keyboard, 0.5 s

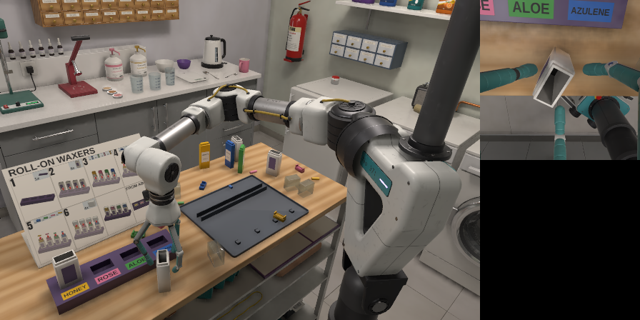R -159 714 688, 0 100 0, 98 0 21, 67, tips 0 -40 200, 35 20 199, -35 20 200. Base. Camera 811, 3 49 87, 100 -6 0

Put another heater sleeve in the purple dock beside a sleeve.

> x15 thumb 0 9 0 index -7 -4 0 middle 7 -4 0
